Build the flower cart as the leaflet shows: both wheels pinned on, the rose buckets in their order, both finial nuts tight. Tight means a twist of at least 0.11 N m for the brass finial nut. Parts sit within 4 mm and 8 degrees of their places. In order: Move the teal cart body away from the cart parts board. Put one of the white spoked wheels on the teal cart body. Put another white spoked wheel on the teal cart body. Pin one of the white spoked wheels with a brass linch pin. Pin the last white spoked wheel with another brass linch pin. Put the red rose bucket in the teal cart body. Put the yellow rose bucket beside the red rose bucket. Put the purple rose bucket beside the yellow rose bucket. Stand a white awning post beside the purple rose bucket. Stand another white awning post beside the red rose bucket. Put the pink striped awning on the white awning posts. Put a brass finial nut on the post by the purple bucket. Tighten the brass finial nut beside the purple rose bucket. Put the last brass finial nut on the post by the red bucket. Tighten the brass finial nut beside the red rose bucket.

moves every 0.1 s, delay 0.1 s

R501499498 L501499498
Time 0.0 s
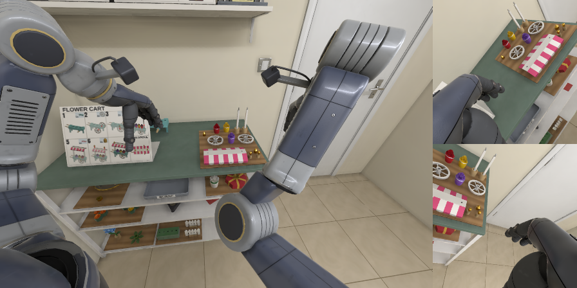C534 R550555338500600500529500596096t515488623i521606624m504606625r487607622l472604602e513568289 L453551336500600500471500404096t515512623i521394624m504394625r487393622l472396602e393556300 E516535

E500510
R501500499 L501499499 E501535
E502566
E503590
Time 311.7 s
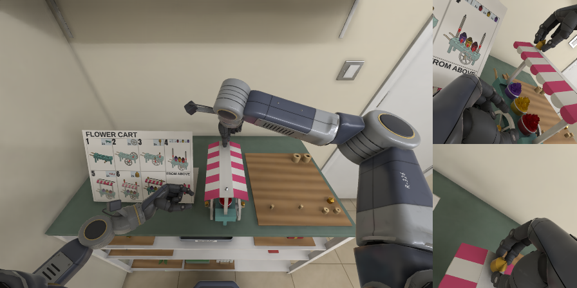C541 R508587355500600500513500599019t515527625i523564625m506560625r490543556l478542551e580549310 L477614312597526498497500400014t515474624i515432626m507456574r490460566l478460559e388603220 E500541

Ri500505500r500498507l501498505
Rm501503500r500499504l500499503
Rr499501503
Rr500500502l500500502
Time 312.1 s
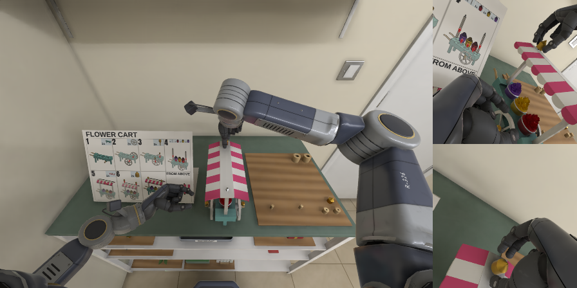C541 R508587355500600500513500599033t515523625i523571625m506571625r490541562l479540556e580549310 L477614312597526498497500400014t515474624i515432626m507456574r490460566l478460559e388603220 E500541

Rr500500502
R501499498
R501499497500499500500r500499501l500500502
R501499497500494500500r500499501
R501499498500487500500r500499501
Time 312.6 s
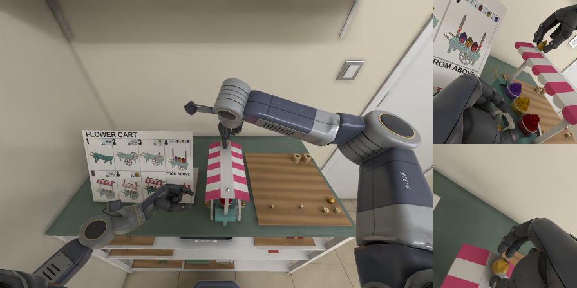C541 R508587355500600500512500599034t515522625i523571625m507571625r490541565l479540558e580549310 L477614312597526498497500400014t515474624i515432626m507456574r490460566l478460559e388603220 E500541

R502500499500478500500r500500501l500499501e518507493
R501500499500471500500
R501500499500469501500
R501500499500469501500
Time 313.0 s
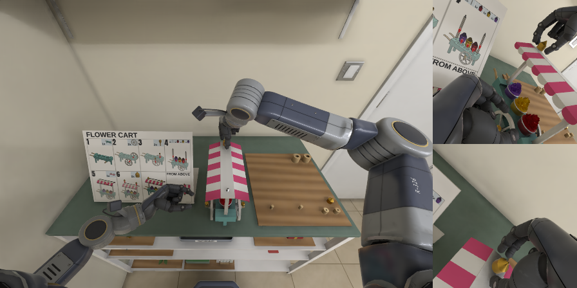C541 R508587355501600500481500598034t515522625i523571625m507571625r490540566l478539560e587553307 L477614312597526498497500400014t515474624i515432626m507456574r490460566l478460559e388603220 E500541

R501499499500469500500e513514493
R501498499500469500500
R501499499500469500500
R500500499500469500500
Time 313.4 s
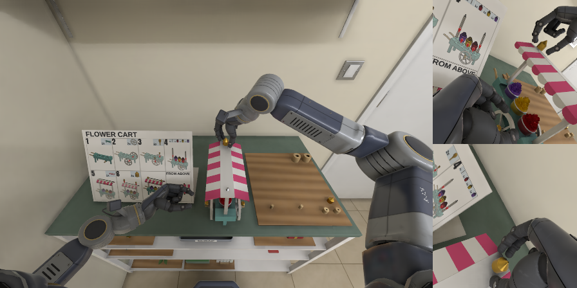C541 R508587354500600500438500578034t515522625i523571625m507571625r490540566l478539560e593559304 L477613313597526498498500400014t515474624i515432626m507456574r490460566l478460559e388603220 E500541

R500500499500469500500
R500500498500469500500e493509504
R500500498501469500500
R501499499501469500500
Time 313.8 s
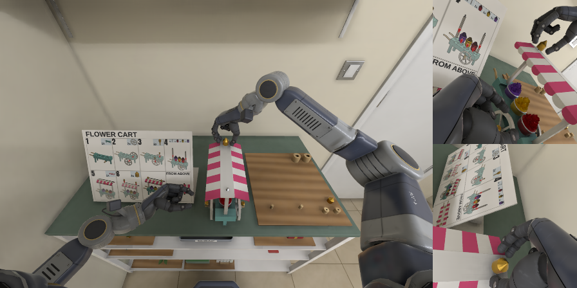C541 R508587354500600500411500547034t515522625i523571625m507571625r490540566l478539560e591565306 L477613312597526498498500400014t515474624i515432626m507456574r490460566l478460559e388603220 E500541

R501499499500469500500
R500499499500469500500
R500500499500469500500e476494511
R501500499500469500500
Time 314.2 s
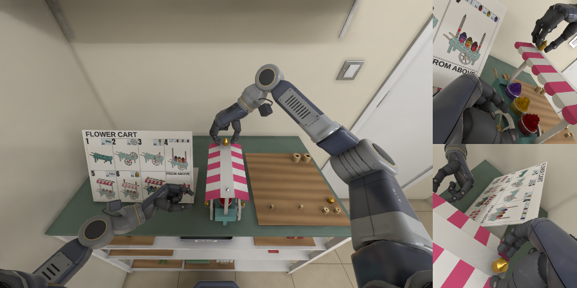C541 R508587354500600500400500495034t515522625i523571625m507571625r490540566l478539560e583567310 L477613312597526498498500400014t515474624i515432626m507456574r490460566l478460559e388603220 E500541

R501500499500469499500
R500499499501470499500
R500498499501475500500
R501499499500482500500
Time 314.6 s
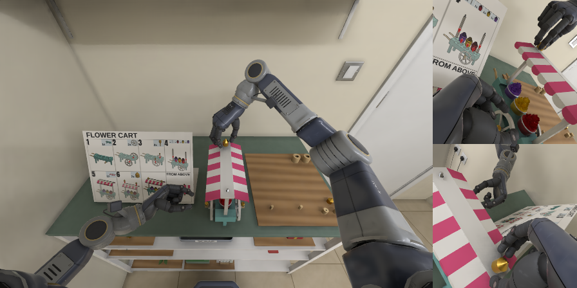C541 R508588354500600500413500450034t515522625i523571625m507571625r490540566l478539560e571564314 L477614312597526498498500400014t515474624i515432626m507456574r490460566l478460559e388604220 E500541

R501500499500491500500
R501501499
hold
hold
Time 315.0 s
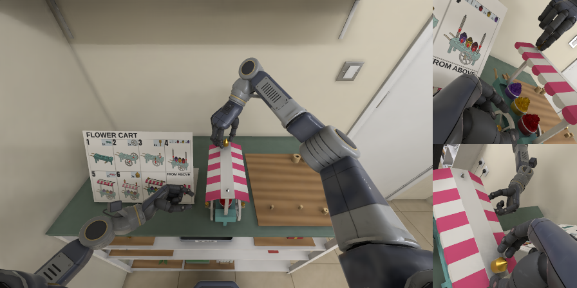C541 R508588354500600500423500436034t515522625i523571625m507571625r490540566l478539560e566562315 L477614312597526498498500400014t515474624i515432626m507456574r490460566l478460559e389604220 E500541

hold
Rt500505500i500496500m500496500
R500500499t500506500m500495500
Ri500495500m500495500
Rt500505500i500495500m500495500
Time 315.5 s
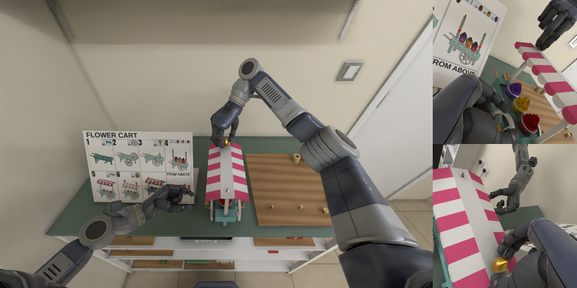C541 R508588354500600500423500436027t515526625i523568625m507568625r490540566l478539560e566562315 L477614312597526498497500400014t515474624i515432626m507456574r490460566l478460559e388604220 E500541

Rt500505500i500495500m500495500
Ri500495500m500495500
Rt500505500i500495500m500495500
Rt499500500i501500500m500495500
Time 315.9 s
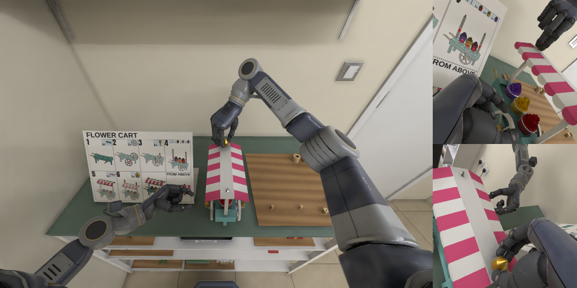C541 R508588354500600500423500436016t515531625i524563626m507562625r490540566l478539560e566562315 L477614312597526498497500400014t515474624i515432626m507456574r490460566l478460559e388604220 E500541

Ri500501500m500495500
Rt500503499i500498499m500499500
Rt501509498i499495499m500499499r500500499l501500499
Rt501513497i499494499m499498498r500500497l501500497
Rt501510497i499495499
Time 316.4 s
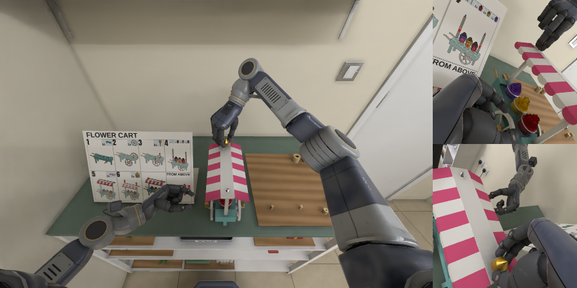C541 R508588354500600500423500436014t515531625i524562625m507559626r490540566l479539560e566562315 L477614312597526498497500400014t515474624i515432626m507456574r490460566l478460559e388604220 E500541

Rt501510497i499494498m500496498r500500497l501500497
Rr500500497l501500497
hold
Rt501509498r500500497l500500498
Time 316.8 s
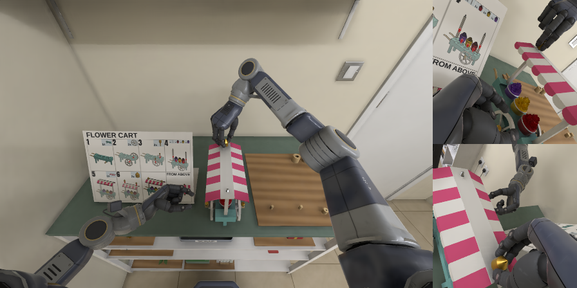C541 R508588354500600500423500436012t515533624i524562626m507559625r490540562l480539556e566562315 L477614312597526498497500400014t515474624i515432626m507456574r490460566l478460559e388604220 E500541

hold
Rr500501497l500501498
hold
Rt501510497
Rr499501498l500501499
R500499499500505500500
